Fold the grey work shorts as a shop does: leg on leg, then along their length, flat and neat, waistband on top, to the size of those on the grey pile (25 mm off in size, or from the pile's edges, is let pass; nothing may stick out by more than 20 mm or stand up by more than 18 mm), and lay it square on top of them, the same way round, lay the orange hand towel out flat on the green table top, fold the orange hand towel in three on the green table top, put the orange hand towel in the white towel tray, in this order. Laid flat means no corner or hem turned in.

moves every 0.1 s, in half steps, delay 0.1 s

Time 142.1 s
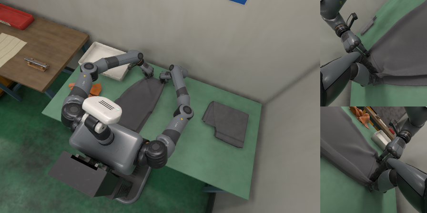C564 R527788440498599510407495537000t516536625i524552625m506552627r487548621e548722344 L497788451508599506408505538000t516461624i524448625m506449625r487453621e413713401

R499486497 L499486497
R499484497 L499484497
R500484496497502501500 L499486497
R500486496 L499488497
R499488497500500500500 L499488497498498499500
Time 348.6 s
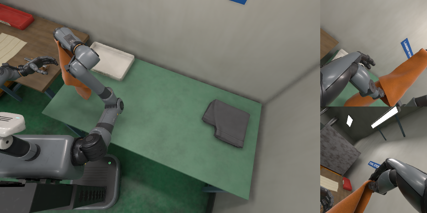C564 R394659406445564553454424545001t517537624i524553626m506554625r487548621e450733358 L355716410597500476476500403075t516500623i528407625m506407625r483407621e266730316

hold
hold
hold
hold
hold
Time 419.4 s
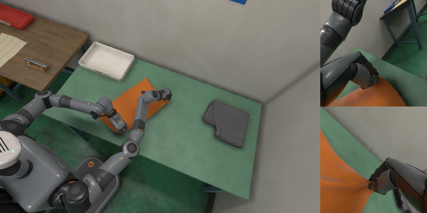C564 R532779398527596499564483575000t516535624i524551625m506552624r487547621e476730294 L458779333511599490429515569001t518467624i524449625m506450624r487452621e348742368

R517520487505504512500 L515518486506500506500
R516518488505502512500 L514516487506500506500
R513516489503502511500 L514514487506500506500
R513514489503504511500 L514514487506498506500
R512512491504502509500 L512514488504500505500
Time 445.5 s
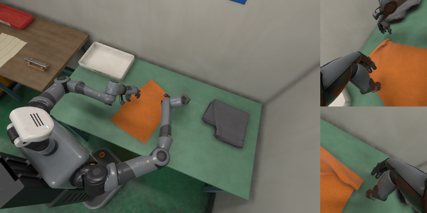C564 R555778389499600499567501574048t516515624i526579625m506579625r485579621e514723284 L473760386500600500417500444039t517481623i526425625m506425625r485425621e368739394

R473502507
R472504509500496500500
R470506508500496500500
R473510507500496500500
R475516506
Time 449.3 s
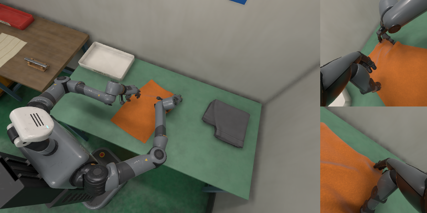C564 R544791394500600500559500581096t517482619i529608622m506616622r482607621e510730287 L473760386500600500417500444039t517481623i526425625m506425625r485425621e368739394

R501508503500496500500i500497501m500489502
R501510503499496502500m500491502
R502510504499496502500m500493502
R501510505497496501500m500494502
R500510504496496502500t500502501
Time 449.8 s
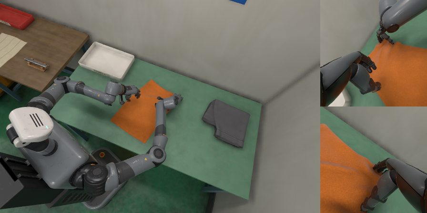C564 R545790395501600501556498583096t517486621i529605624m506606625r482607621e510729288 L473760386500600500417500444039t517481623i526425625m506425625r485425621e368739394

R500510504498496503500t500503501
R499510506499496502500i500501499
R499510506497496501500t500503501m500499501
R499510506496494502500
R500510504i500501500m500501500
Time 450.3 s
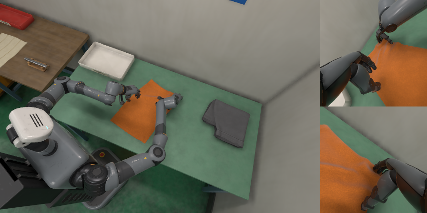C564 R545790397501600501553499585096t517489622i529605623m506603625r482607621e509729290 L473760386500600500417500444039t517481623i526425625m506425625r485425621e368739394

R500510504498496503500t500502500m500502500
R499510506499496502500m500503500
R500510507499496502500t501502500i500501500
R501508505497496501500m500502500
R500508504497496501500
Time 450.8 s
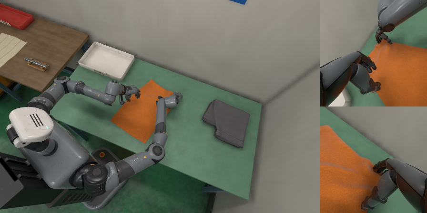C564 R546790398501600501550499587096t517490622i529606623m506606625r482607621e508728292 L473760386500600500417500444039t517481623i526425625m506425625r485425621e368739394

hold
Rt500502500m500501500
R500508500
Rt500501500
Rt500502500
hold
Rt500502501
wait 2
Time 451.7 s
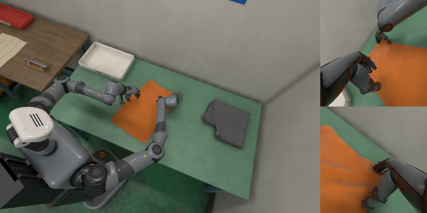C564 R546790399501600501549499587096t518492622i529607623m506608624r482607621e508728292 L473760386500600500417500444039t517481623i526425625m506425625r485425621e368739394

hold
R500508500499500502500m500499500
Rt500500499
hold
hold
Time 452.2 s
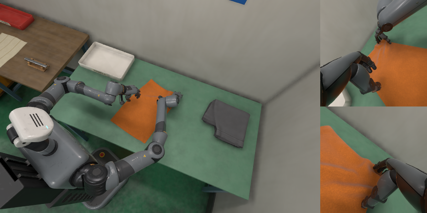C564 R546790399500600501549499587096t518491622i529607623m506607624r482607621e508728292 L473760386500600500417500444039t517481623i526425625m506425625r485425621e368739394

hold
hold
Ri500499500m500499501
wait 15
R500506500495500504500
R502502501492498507500
R501502503489498507500
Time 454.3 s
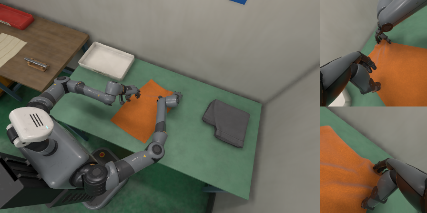C564 R546790399499600500549501587096t518492622i529606623m506607625r482607621e507727294 L473760386500600500417500444039t517481623i526425625m506425625r485425621e368739394

R501504503486500508500t499496500
R502506504489502507500
R504508505493502505500t500496500i500501500m500501500
R506508506495504501500
R506510506
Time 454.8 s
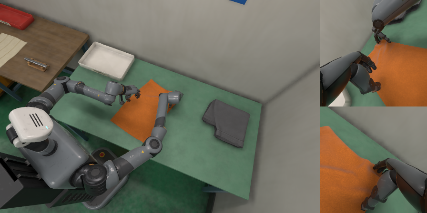C564 R546789400495600494549508587096t517487622i529606623m506606625r482607621e504725300 L473760386500600500417500444039t517481623i526425625m506425625r485425621e368739394

R506508506496504502500
R506508506496504502500
R506508506496504502500m500502500
R506508506496504502500
R507508504497504501500m500502501
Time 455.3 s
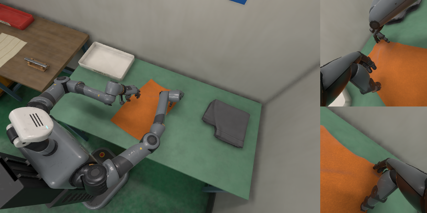C564 R548789402495600493552509585096t517487622i529606623m506607624r482607621e501724305 L473760386500600500417500444039t517481623i526425625m506425625r485425621e368739394

R507508504499504502500i500499500m500502501
R505508503498504503500
hold
hold
hold
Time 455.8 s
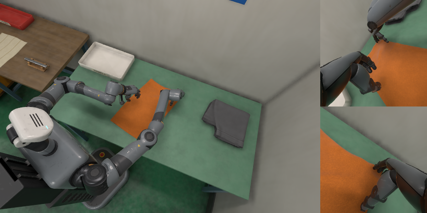C564 R549789404495600493554508584096t517487622i529604623m506607625r482607621e499723307 L473760386500600500417500444039t517481623i526425625m506425625r485425621e368739394

Ri500499500m500501500
Ri500498500
Ri500497501
Ri499494502
Ri499493502
hold
Ri500496501
Ri500498501
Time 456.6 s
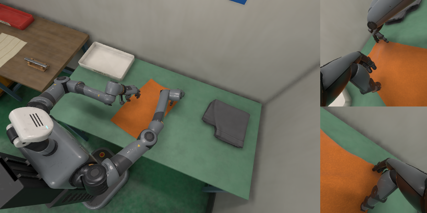C564 R549789404495600493554508584096t517487622i528597625m506607625r482607621e499724307 L473760386500600500417500444039t517481623i526425625m506425625r485425621e368739394

hold
Rm500501500
hold
Ri500500499m500500499
Ri500501499
hold
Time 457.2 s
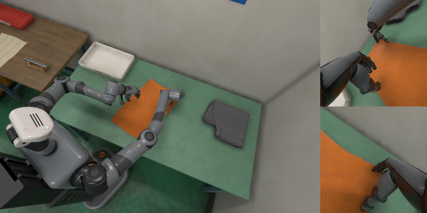C564 R549789404495600493554509584096t517487622i528597625m506608624r482607621e498724307 L473760386500600500417500444039t517481623i526425625m506425625r485425621e368739394

Rm500500501
hold
R499508497497500501500i500499500
Ri500498501
hold
Ri500498501m500500501
Ri500497501
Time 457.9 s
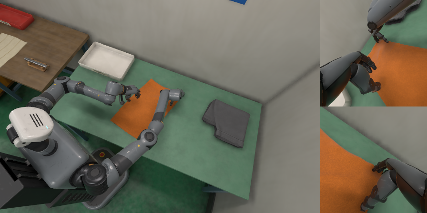C564 R549789404495600493554508584096t517487622i528596626m506607625r482607621e499724307 L473760386500600500417500444039t517481623i526425625m506425625r485425621e368739394

Ri500498500
Ri500499500
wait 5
Ri500501500
hold
Rt500505502m500499500r500499500 Lt500501500m500499500r500499500
R500496496t500514502i500496500m500493500r501494500 L501504503500498500500
R500478496t499518502i499492499m500488500r501489500 L500506504500496500500
R499462495m500488500r501489500 L498508503500494500500t500501500
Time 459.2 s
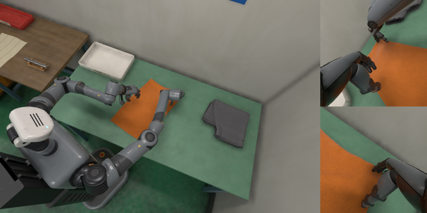C564 R549786403494600493554509584075t517502624i527589626m506598625r483598621e500723306 L473761387500600500419500442041t517482623i526425625m506424625r485424621e368740394

R494452494500500500500t500510500i499494499m500489500r501489500 L497508501500492500500
R488452481501502498500t500510500i499491500m500488500r501489500 L497508501500490500500
R480452467504502498500t500511500i499489500m500488500r501489500 L496510502500490500500
R472460453504502498500t500503500i500495500m500488500r501489500 L496512502500490500500
R465468445504502498500t500501500i500496500m500495500r500495500 L496512502500490500500
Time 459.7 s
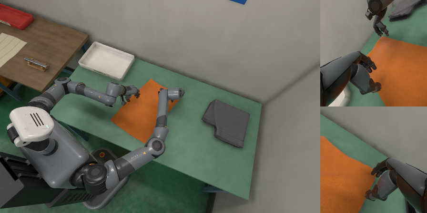C564 R545775397497600495555506583049t517515624i526578625m506581625r484582621e511721292 L472763388500600500423500436041t517482623i526425625m506424625r485424621e368741393

R463482441t500502500m500495500r500495500e535498423 L495512504500488500500
R463492441501502498500r500496500e528496428 L496514507500488500500
R462498443t500503500 L496514507499488502500
R461502440r500499500 L496514507500488500500
R463500441502500501500 L495512504500488500500
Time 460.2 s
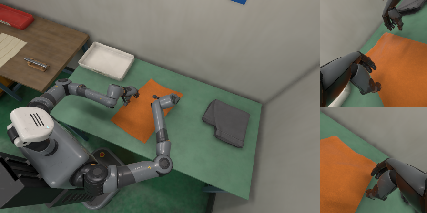C564 R534772380499600497557503582043t517517624i526576625m506576625r485577621e518722272 L471767389500600499432499427041t517482623i526425625m506424625r485424621e368743392

R464500439 L496512502502488501500
R463500441 L496512502502490501500
R465500445 L496512502500490500500
R467500449500502500500 L497510505500490500500
R470500452e502488453 L497510505500492500500
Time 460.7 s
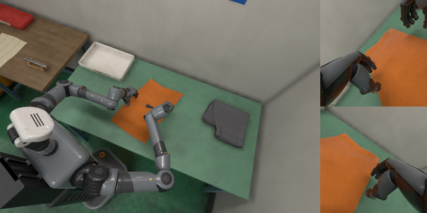C564 R525772367499600498557502582043t517517624i526576625m506576625r485577621e519722257 L471770390500600500439499421041t517482623i526425625m506424625r485424621e369745391

R471500455 L498508503500492500500
R474502457 L496508502500492500500
R482502471
R493500489
hold
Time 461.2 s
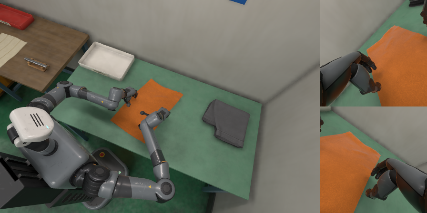C564 R519772358499600498557502582043t517517624i526576625m506576625r485577621e519719249 L470772391500600499443499418041t517482623i526425625m506424625r485424621e369746390

hold
hold
hold
L500500500 B494500500
B482500500
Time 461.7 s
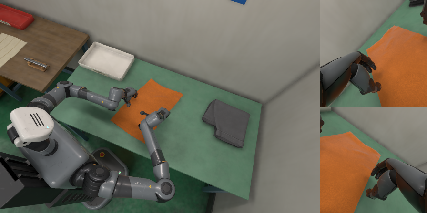C564 R519773357499600497558503581043t517517624i526576625m506576625r485577621e518719248 L470772390499600499442499419041t517482623i526425625m506424625r485424621e369746390

B466500502
B454499506
B447499508
B445499506
B450499504
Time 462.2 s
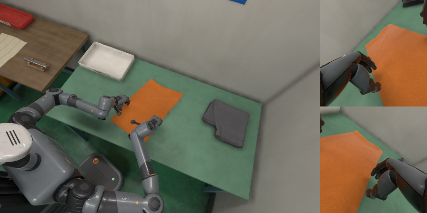C564 R501772337499600498558502582043t517517624i526576625m506576625r485577621e502719230 L452771370500600500442499418041t517482623i526425625m506424625r485424621e353746372

B461499503
B475499502
R502504504
hold
hold
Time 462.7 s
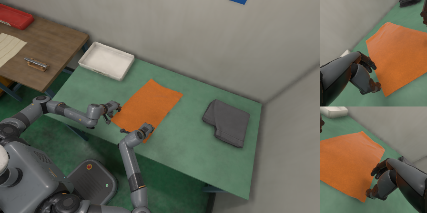C564 R494772332499600498557502582043t517517624i526576625m506576625r485577621e495719222 L445772364500600500443500418041t517482623i526425625m506424625r485424621e344746363

hold
hold
hold
hold
hold
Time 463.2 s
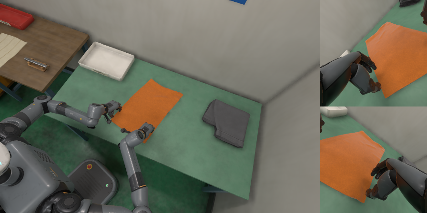C564 R495772331499600498557502582043t517517624i526576625m506576625r485577621e495719222 L446772364500600499443499418041t517482623i526425625m506424625r485424621e345746363

hold
hold
R498504499 L498504499 B500500500
R500510500 L500510500
R502516501 L500516500
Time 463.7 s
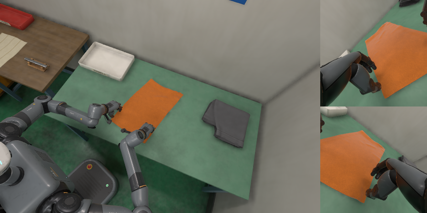C564 R495773331499600498557502582043t517517624i526576625m506576625r485577621e495720222 L446773364500600499443499418041t517482623i526425625m506424625r485424621e345746363

R501518498 L500518500
R499524497501500498500 L500524500
R501528498 L498528499
R503534499503500499500 L498532499
R503536499 L500534500
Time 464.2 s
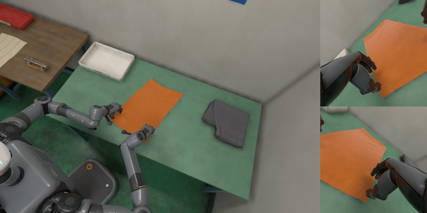C564 R496781331500600499557501582043t517517624i526576625m506576625r485577621e494723221 L446780364500600499443499418041t517482623i526425625m506424625r485424621e343748361

R501534498 L500534500
R501530498 L500530500
R503526499501500498500 L500524500
R501522498 L500520500
R501516498 L497518501
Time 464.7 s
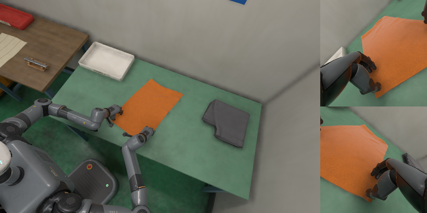C564 R496788330500600499557500582043t517517624i526576625m506576625r485577621e493727221 L446787364500600499443499418041t517482623i526425625m506424625r485424621e342750360

R501512498502500501500 L498512499
R500506500 L500506500
Li500499500
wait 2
Lm500499500
R500502500t500500499 L500502500
R500504500 L500504500
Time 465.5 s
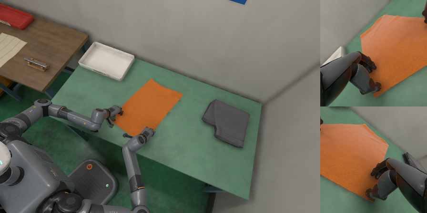C564 R496789330500600500557500582042t517517624i526576625m506576625r485577621e492728221 L446789364500600499443499418042t517483623i526424625m506424624r485424621e342751359

hold
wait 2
R498504499i500499499 L498504499t500500501
R498504496t500501500 L496504495m500499501
R497504494 L495504493
R494504490 L493504492
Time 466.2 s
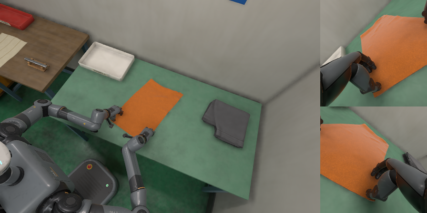C564 R496790330500600500557500582042t517518623i526576624m506576625r485577621e492728220 L445789363500600500443500418042t517482624i526424625m506423625r485424621e341751359

R493504489 L493506489m500501500
R492506486 L489506487t500502500
R491506483 L488504484
R491504483t500499501 L487504483t500502499i500501500
R490504481t500498501i500500501m500499500 L486506480m500501500
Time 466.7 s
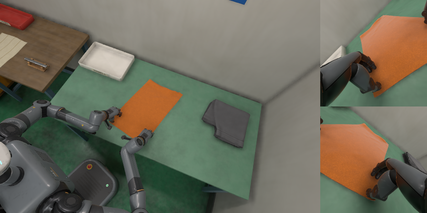C564 R493790327500600501557499582041t517519623i526576624m506576625r485577621e492728217 L443789360500600500443500418042t517482624i526423625m506423625r485424621e339752358

R489506480 L486506480
R487506479 L486504480
R489506480t500498500 L486504480i500501500
R490506481i500500499 L486506480
R491506483 L488506481
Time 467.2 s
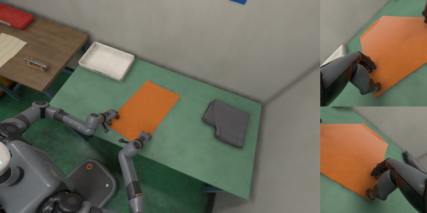C564 R490790322500600501557499582041t517518624i526576625m506576625r485577621e491727213 L439789355500600500443500418042t517483623i526424625m506424625r485424621e337754357

R490506485 L490504485i500501500
R492506486t500498500 L491506488t500501501
R495506488 L492506491
R496506491 L493504492
R497506494 L495506493i500501500
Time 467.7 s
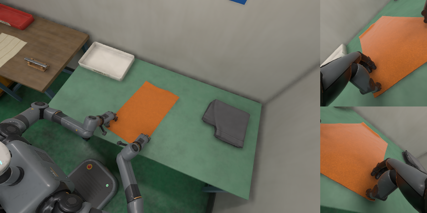C564 R488790319500600501557499582042t517517624i526576624m506576625r485577621e491726210 L437789352500600500443500418042t517483624i526424625m506424625r485424621e335754356

R499506495
Lt500501500
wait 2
Rt499499500
R501508498497500501500 L498508499498500503500
Ri500500501
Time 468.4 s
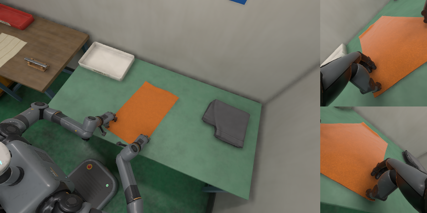C564 R488790319500600500557500582042t517517624i526576624m506576625r485577621e491726210 L437789351500600499443499418042t517482624i526424625m506424625r485424621e336755356

R501510498m500500499 L500508500
L500510500
Rm500501500
Lt500501499
Rm500500501
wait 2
Rt500504500i499493499m500496500r500494500 Lt500496501i499505500m500505500r500505500
Rt500505500 L500510500
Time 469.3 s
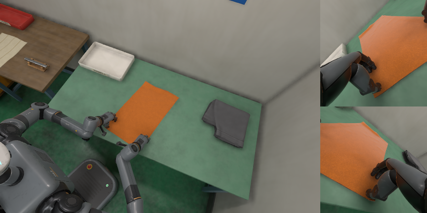C564 R488790319500600500557500582042t517517624i526576625m506576624r485576621e491726210 L437789351500600500443499418042t517483623i526424625m506424624r485424621e336755356

R503512499m500496500r501494500 Lt500496500i499505500m500505500r500505500
R503510499t500505500i500496500m500496500r501494500 Lt500495500i499505500m500505500r500505500
Ri500496500m500496500r501494500 Lt500495500i499505500r500505500
Rt500505500m500496501r501494500 Li499506500m500504500r500505500
Rt500505500i500496500m500496501r501494500 Lt500495500i499506500m500504500r500505500
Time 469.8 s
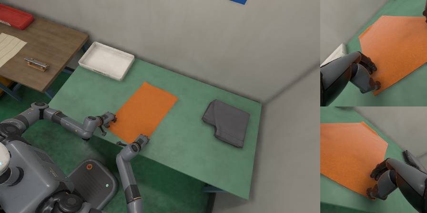C564 R488790319500600500557500582031t516521624i525568624m506569624r486566621e491726210 L437789351500600499443499418029t517478624i525431625m506432624r486433621e336755356

Rt500506500i500496500m500496500r501494500 Lt500495500i499506500m500504501r500505500
Rt500506500i500496500m500495500r501494499 Lt500494500i499507500m500504501r500505500
Rt500506500i500495500m500495500r501494499 Lt500494499i499507499m500505500r500505500
Rt500507499i500495500m500496500r501494500 Lt500494500i499507500m500505500r500505500
Rt501507499i500495500m500496500 Lt500495500i499507500m500505500r500505500
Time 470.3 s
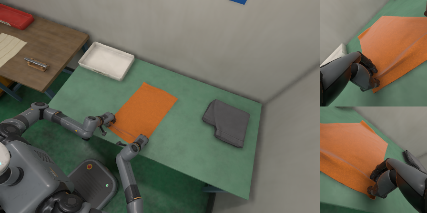C564 R488790319500600500557500582019t516527624i525562625m506562624r487557621e491726210 L437789351500600499443499418015t517471624i525440625m506439624r486441621e336755356

Rt501507500i500495500m500496501r500495500 Lt500495500i499506499m500505500r500505500
Ri500495500m500496501r501494500 Lt500494500i499508499m500505500r500505500
Rt500505500i499495500m500496500r500494500 Lt500494500i499508499m500505500r500506500
Rt500502500i499494500m500495500 Lm500505500r501506500
Rt500501499i499493499m500495500 Lt500498499i499507498m500506499
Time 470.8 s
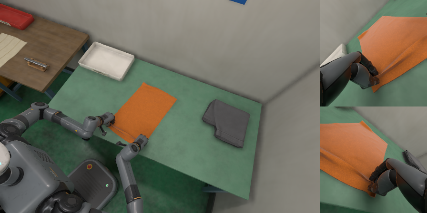C564 R488790319500600500557500582008t517532624i524556626m506556625r487548621e491726210 L437789351499600499443499418004t517467625i524448626m506445625r487450621e336755356

Ri499492498m500494499 Lm500504499
Ri500496499m500494499 Lt501485496i499508497m500504498
R502510497m500494499 Lt502474491i499514494m500506496
Rt501514496i499493497m500497498 Lt503466486i498518492m500508495
Rt503525492i499486494m500495496 L499510502
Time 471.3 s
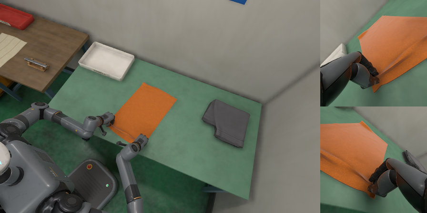C564 R488790319500600500557500582004t516531624i524552625m506551625r487547621e491726211 L437789351499600499443499418001t517465624i524448625m506447625r487452621e336755356

Rt504532487i499482492m500493495
Rt504530488
hold
R503512499 L501510503
Ri498481492m500491496
R504512500
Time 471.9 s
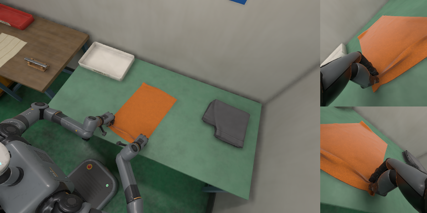C564 R488789319500600500557500582001t516534623i524552625m506552625r487547621e491726211 L437789351499600499443499418001t517465624i524448625m506447624r487452621e336755356

Rt504529488 L501510505
R504512500t505530488i498481492m500490496
R504510500m500490495 L501510505m500508496
Rt505531487 L501512505
R504512500t505532487i498482492m500490495 L501510505
